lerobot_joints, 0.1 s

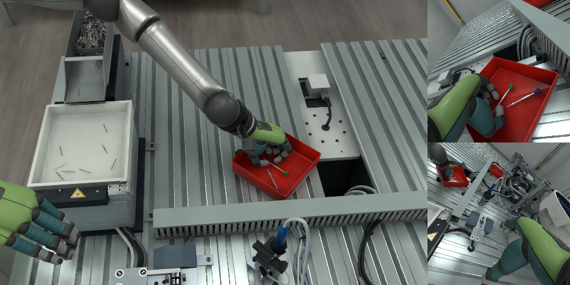R joints 71 25 -64 111 50 -89 50, 524 0 270, 0 0 -100, 91 41 0, 96, tips 15 -12 123, 21 106 124, 4 106 125, -13 107 122, -28 104 102. L joints 65 43 -91 52 43 -44 89, 701 472 -1, 16 -9 -98, -64 -77 -3, 4, tips 18 -33 106, 18 -62 108, 7 -43 74, -10 -41 66, -21 -39 60. Camera 881 -93 806, -32 53 -78, 85 52 0
{"right_j1.pos": 71.4, "right_j2.pos": 24.9, "right_j3.pos": -64.2, "right_j4.pos": 110.5, "right_j5.pos": 49.8, "right_j6.pos": -88.9, "right_j7.pos": 49.7, "right_grip.pos": 100, "right_thumb_x.pos": 14.9, "right_thumb_y.pos": -11.9, "right_thumb_z.pos": 123.1, "right_index_x.pos": 21.1, "right_index_y.pos": 105.6, "right_index_z.pos": 124.2, "right_middle_x.pos": 3.9, "right_middle_y.pos": 106.2, "right_middle_z.pos": 125.3, "right_ring_x.pos": -12.6, "right_ring_y.pos": 106.7, "right_ring_z.pos": 121.6, "right_little_x.pos": -28.1, "right_little_y.pos": 104.3, "right_little_z.pos": 102.2, "left_j1.pos": 65.1, "left_j2.pos": 42.8, "left_j3.pos": -90.6, "left_j4.pos": 51.5, "left_j5.pos": 43.4, "left_j6.pos": -44.1, "left_j7.pos": 89.4, "left_grip.pos": 5, "left_thumb_x.pos": 17.7, "left_thumb_y.pos": -33.0, "left_thumb_z.pos": 105.6, "left_index_x.pos": 17.9, "left_index_y.pos": -61.5, "left_index_z.pos": 107.8, "left_middle_x.pos": 6.5, "left_middle_y.pos": -43.5, "left_middle_z.pos": 73.9, "left_ring_x.pos": -9.5, "left_ring_y.pos": -40.6, "left_ring_z.pos": 66.3, "left_little_x.pos": -20.9, "left_little_y.pos": -39.1, "left_little_z.pos": 59.8}

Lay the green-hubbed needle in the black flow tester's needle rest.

{"right_j1.pos": 71.4, "right_j2.pos": 24.9, "right_j3.pos": -64.2, "right_j4.pos": 110.5, "right_j5.pos": 49.8, "right_j6.pos": -88.9, "right_j7.pos": 49.7, "right_grip.pos": 100, "right_thumb_x.pos": 14.9, "right_thumb_y.pos": -11.9, "right_thumb_z.pos": 123.1, "right_index_x.pos": 21.1, "right_index_y.pos": 105.6, "right_index_z.pos": 124.3, "right_middle_x.pos": 3.9, "right_middle_y.pos": 106.2, "right_middle_z.pos": 125.3, "right_ring_x.pos": -12.6, "right_ring_y.pos": 106.7, "right_ring_z.pos": 121.6, "right_little_x.pos": -28.1, "right_little_y.pos": 104.3, "right_little_z.pos": 102.2, "left_j1.pos": 65.1, "left_j2.pos": 42.8, "left_j3.pos": -90.6, "left_j4.pos": 51.5, "left_j5.pos": 43.3, "left_j6.pos": -44.1, "left_j7.pos": 89.5, "left_grip.pos": 5, "left_thumb_x.pos": 17.7, "left_thumb_y.pos": -33.8, "left_thumb_z.pos": 106.4, "left_index_x.pos": 18.3, "left_index_y.pos": -60.0, "left_index_z.pos": 107.7, "left_middle_x.pos": 6.5, "left_middle_y.pos": -43.6, "left_middle_z.pos": 74.1, "left_ring_x.pos": -9.6, "left_ring_y.pos": -40.6, "left_ring_z.pos": 66.4, "left_little_x.pos": -20.7, "left_little_y.pos": -39.1, "left_little_z.pos": 59.9}
